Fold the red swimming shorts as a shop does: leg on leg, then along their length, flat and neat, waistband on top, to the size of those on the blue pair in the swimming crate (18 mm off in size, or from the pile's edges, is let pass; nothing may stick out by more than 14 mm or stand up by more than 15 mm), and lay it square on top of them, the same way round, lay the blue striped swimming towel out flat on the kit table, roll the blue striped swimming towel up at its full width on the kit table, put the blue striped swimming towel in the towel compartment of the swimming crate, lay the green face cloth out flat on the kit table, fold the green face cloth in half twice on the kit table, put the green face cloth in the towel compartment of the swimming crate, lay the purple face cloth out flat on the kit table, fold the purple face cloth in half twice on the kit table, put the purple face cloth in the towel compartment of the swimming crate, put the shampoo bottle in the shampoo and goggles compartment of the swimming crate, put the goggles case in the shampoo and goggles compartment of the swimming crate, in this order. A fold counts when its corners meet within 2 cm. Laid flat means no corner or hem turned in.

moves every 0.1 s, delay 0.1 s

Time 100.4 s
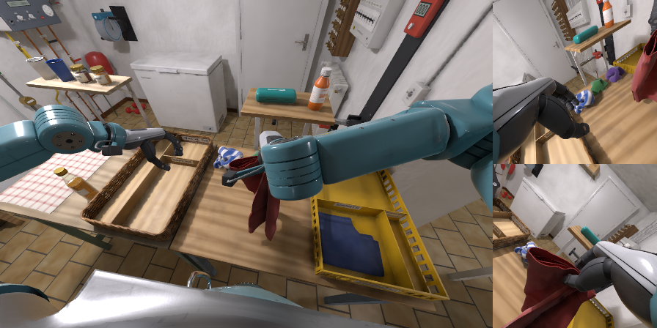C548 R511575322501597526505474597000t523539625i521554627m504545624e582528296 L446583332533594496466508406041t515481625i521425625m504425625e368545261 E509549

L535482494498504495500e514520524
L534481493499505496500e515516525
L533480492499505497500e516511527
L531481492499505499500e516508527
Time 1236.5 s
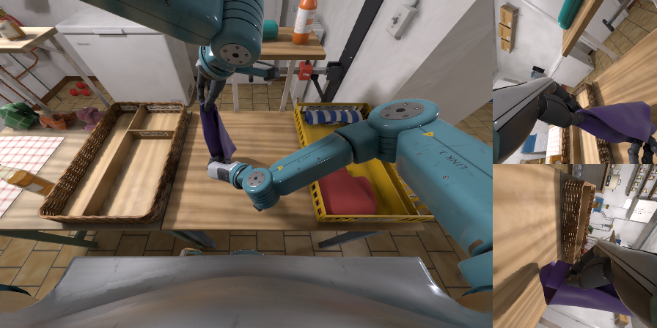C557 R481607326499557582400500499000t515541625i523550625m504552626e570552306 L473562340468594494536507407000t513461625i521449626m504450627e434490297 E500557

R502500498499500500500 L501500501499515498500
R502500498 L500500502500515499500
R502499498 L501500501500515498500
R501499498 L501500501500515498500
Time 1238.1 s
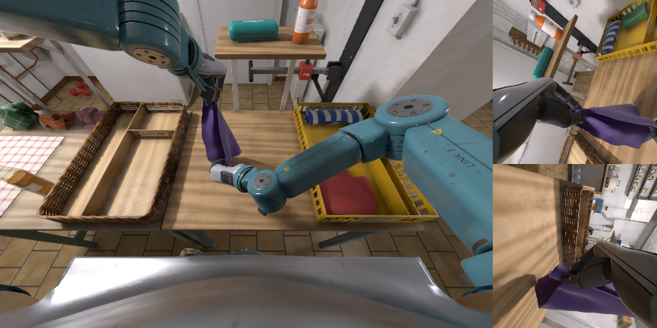C557 R483606322499560580400500499000t515541625i523550625m504552626e572550306 L476562343482597516450505414000t514461625i521449626m504450626e405497292 E500557

R501499499498500500500 L503500502499514500500
R501499499497500500500 L502500502498515500500
R501499499 L502500502498515500500
R501499499498500500500 L503501502499515499500e495504499
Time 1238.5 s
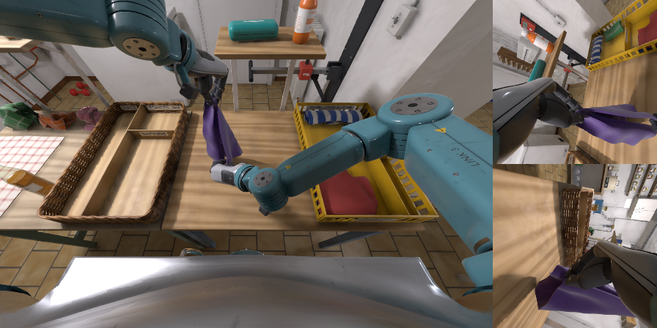C557 R484606321499563578400500499000t515540626i523550625m504552626e573549306 L477562344485597518432503427000t514461625i521449626m504450626e401499291 E500557

R501499498498500500500 L503501503499514499500
R501499498498500500500 L503501503499514500500
R501499499498500500500 L503501502499515500500
R502499499497500500500 L503501502499515500500
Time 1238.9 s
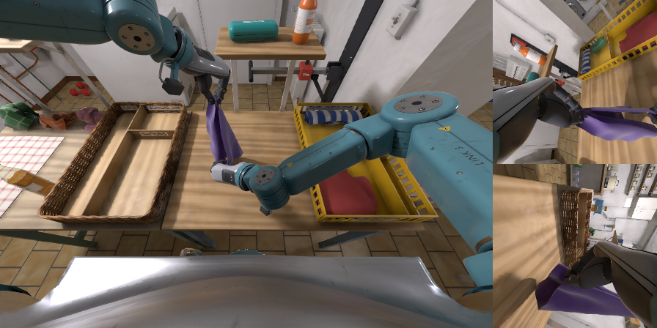C557 R484606321499565576400500499000t515540626i523550625m504552626e574548307 L478562345489598519418502443000t514461625i521449626m504450626e400502291 E500557

R502499498 L504501502498515500500
R502498498498501500500 L504501502498515500500
R502498499498501500500 L505501503499515500500
R502498499498500500500 L505501503499515500500
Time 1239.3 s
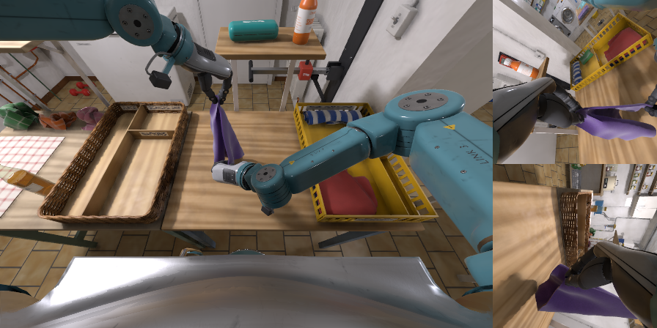C557 R485605320499567574400500499000t515540626i523550625m504552626e575547307 L480563346493598519408501462000t514461625i521449626m504450626e399507293 E500557

R502498498498500500500 L505502502499515500500
R503498497498500500500 L506502502499515500500
R503498497498500500500 L506502503499514501500
R503497497497500500500 L506501503499513501500e511508508
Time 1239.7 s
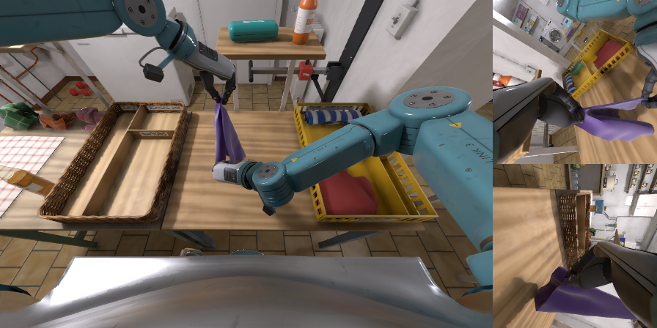C557 R486604319500570572400500500000t515540626i523550625m504552626e576546307 L482564347498598518401501483000t514461625i521449626m504450626e401512296 E500557

R505496496493500500500 L508502503499509500500e511505508
R508495495490500500500 L511503503500504500500e511502507
R512493493489500500500 L514503503e512499507
R515492491488500500500 L516504503500501500500
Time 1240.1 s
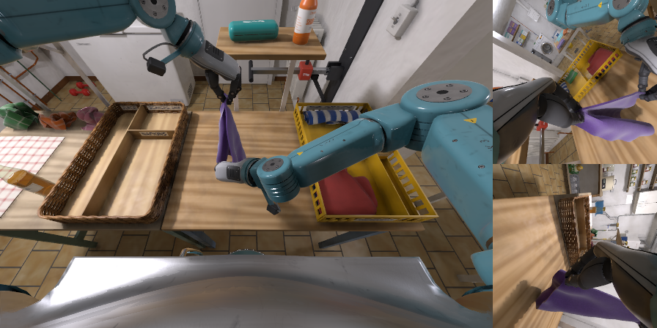C557 R488603317500576565400500500000t515540626i523550625m504552626e579542306 L486564348499598517400500496000t514461625i521449626m504450626e405515299 E500557

R517490490488500500500 L518504503
R519489489488500500500 L520505504500501500500
R520488489488500500500 L521505503
R520488489488500500500e521475491 L521505503501501500500
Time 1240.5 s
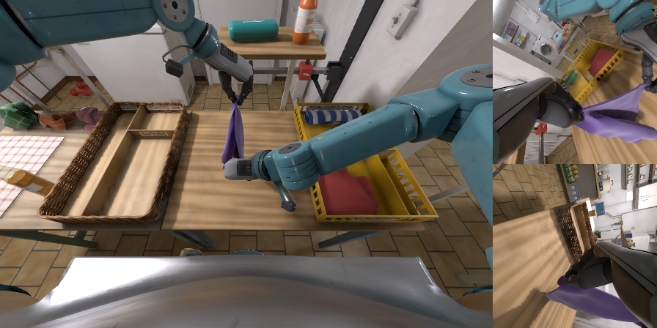C557 R495599312500586551400500499000t515540626i523549625m504552626e587535305 L494566350500599517400500498000t514461625i521449626m504450626e412516302 E500557

R519488491488500500500 L520506503
R518488492488500500500 L518506502500501500500
R517488494487500500500 L518506502
R517487495486500499500t501518494 L518506502e518501505
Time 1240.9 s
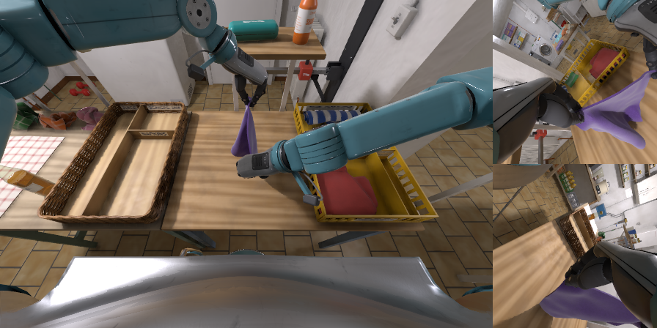C557 R504594308499593536400500499000t515540626i522549625m504552626e596525300 L502569351500598517400500499000t514461625i521449626m504450626e419517305 E500557

R517485496486500500500 L518507502e517501504
R518483497486500500500 L518508502e518502504
R518483497486500500500 L519508502
R517482497486501500500 L519508501
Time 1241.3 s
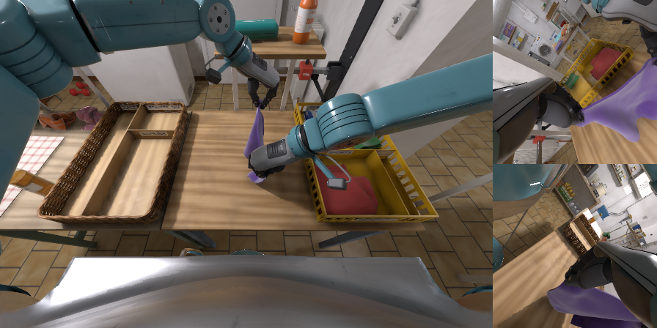C557 R511588305500599517400500499000t516540626i522549625m504552626e602513294 L510572352499599517400500499000t514461625i521449626m504450626e427518307 E500557

R517484497486501500500 L518509501
R516485497486500499500 L517508502
R513486498486499500500 L515507502
R510488499486499500500e506507497 L512506501
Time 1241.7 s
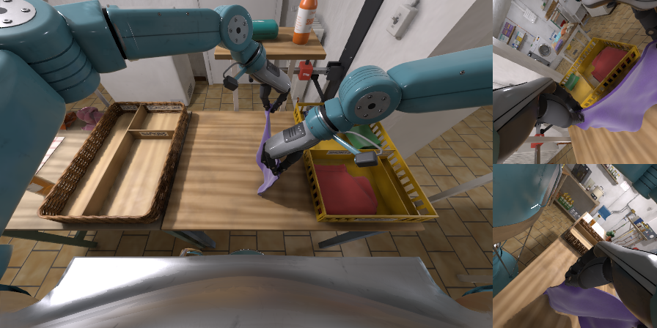C557 R518581303500600497400500500000t516540626i522549625m504552626e608512289 L517575353500598517400500499000t514461625i521449626m504450626e434520308 E500557

R508492500486500500500e502506500 L508504501
R505495500487500500500 L505502500
R502498500492500500500 L502501500
hold
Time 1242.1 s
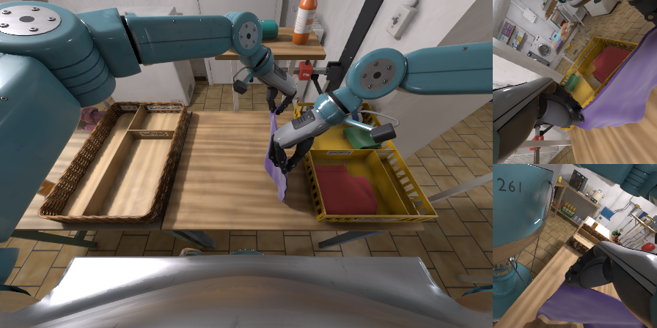C557 R522578302499598478400499499000t515540626i522549625m504552626e610515288 L521577353500598517400500499000t514461625i521449626m504450626e438522309 E500557

hold
hold
hold
hold
